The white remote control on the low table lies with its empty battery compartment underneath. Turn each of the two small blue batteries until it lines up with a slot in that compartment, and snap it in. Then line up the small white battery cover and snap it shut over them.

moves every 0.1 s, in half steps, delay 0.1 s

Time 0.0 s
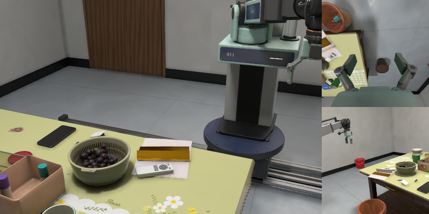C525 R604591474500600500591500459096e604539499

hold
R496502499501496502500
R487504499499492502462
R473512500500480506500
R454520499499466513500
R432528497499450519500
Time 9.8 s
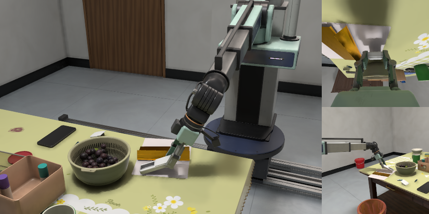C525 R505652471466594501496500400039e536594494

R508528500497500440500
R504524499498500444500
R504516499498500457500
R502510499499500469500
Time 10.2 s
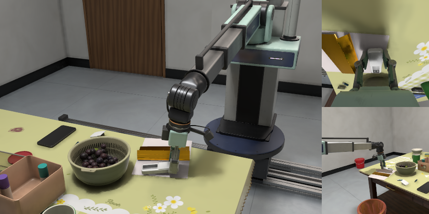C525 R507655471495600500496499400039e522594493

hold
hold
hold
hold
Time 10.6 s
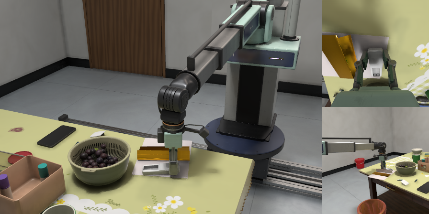C525 R507655471499600500496499400038e518595493

hold
hold
R500502500
hold
hold
R500502500499500498515
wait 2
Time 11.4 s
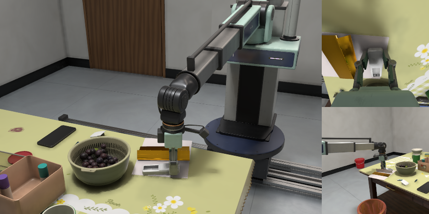C525 R507656471500600499496499400054e518595493

R500500500500500500500
hold
hold
R499492498
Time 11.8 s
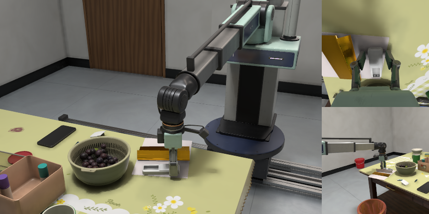C525 R507656471500600499496499400053e518595493

R499480498
R499452498
R498418501
R486394510
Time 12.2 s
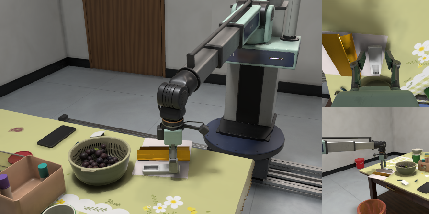C525 R506649471500600499496499400053e518589493

R467384528500496500500
R438406553500494500473
R412442576500490500500
R391476592500488500500
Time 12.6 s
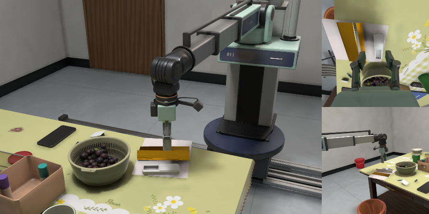C525 R496632480500600499500499400038e511575500

R381496599502486499500
R375500601502484499500
R375500599500484500500
R376500598500484500500
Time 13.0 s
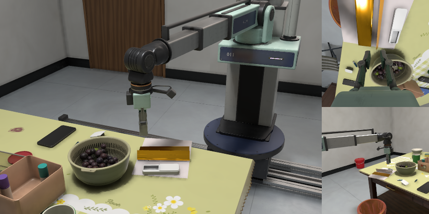C525 R476632497500600499509499400026e493574514

R379502600501486502500
R384514594501486502500
R393530585501488502500
R417554566500490500500
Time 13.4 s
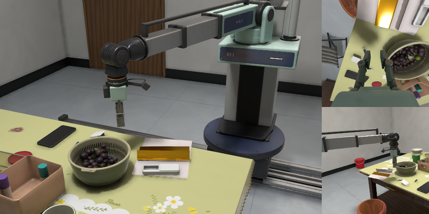C525 R457635512500600499517499401026e476576528

R448578544
R476584524
R493572510
R499546504
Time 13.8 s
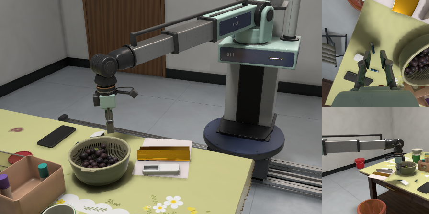C525 R452647516500600499518499402026e470587533

hold
R500508500
hold
hold
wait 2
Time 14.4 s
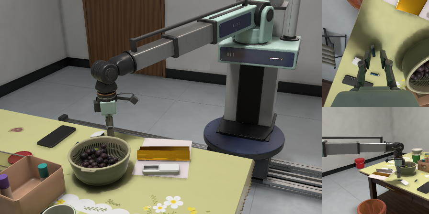C525 R452649516500600499518499402026e470589533

R500498500
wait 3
R499508502500494500500
R495516506500490500500
R495528510500486500500
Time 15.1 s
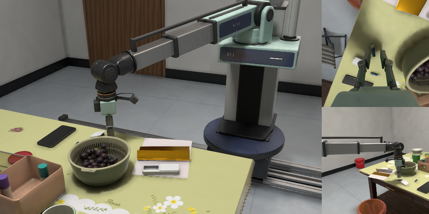C525 R452650517500600499520499402026e470590534

R495534510500486500500
R496534507
R497530503500494500500
R498518501
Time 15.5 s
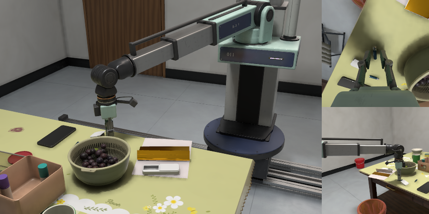C525 R451656518500600499527499404026e469595535

hold
hold
R500500500500500500480
hold
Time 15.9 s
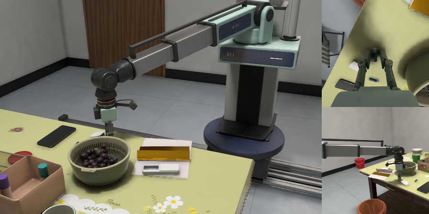C525 R451657518500600499527499404026e469596535

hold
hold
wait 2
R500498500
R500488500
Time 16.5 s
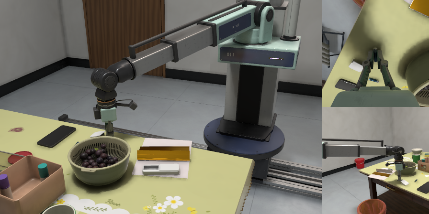C525 R451657518500600499527499404009e469596535

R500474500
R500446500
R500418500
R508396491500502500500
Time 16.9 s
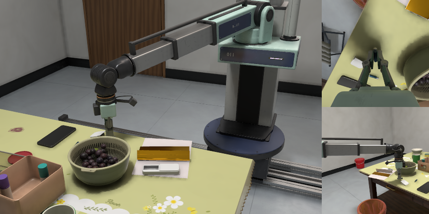C525 R451649518500600499527499404009e469589535

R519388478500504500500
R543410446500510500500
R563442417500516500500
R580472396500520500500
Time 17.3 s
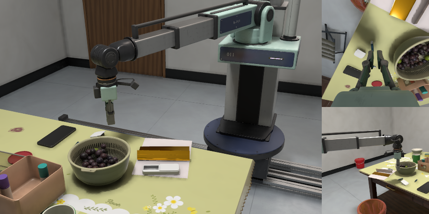C525 R458633509500600499521499402009e474575529

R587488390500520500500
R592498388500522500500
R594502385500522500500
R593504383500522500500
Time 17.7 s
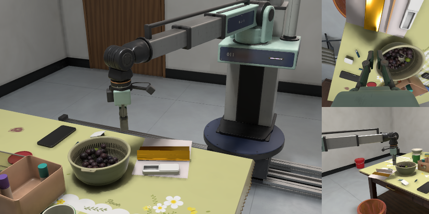C525 R471632492500600500510500401008e487574512

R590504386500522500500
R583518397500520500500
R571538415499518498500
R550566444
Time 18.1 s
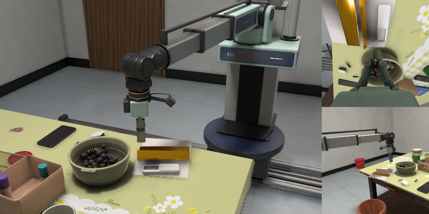C525 R486636473500600500497500400003e499576495

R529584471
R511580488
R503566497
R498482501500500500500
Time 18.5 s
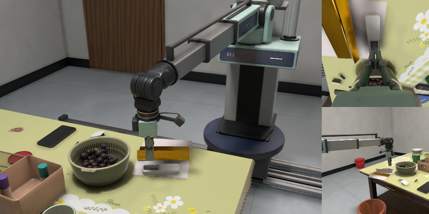C525 R489648470500600500496500400003e502588492

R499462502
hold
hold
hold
